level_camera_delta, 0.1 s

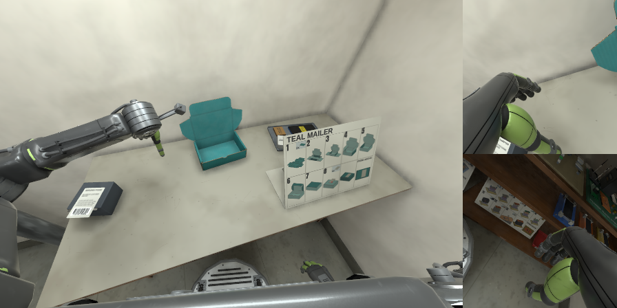R 321 840 37, 0 100 0, -26 0 97, 42, tips 15 18 124, 21 75 125, 4 75 125, -13 76 122, -27 78 109. L -276 399 400, -9 99 8, 65 12 -76, 92, tips 15 7 125, 21 -100 126, 4 -100 125, -13 -101 121, -28 -100 105. Base. Head -4 49. Camera 1441, 0 75 66, 100 0 0

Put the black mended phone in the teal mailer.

R500500500500500500501t500500500i501500500r500500500l500501500 L498499498500496498501t500500500i500500500m500500500r500500500l500499500
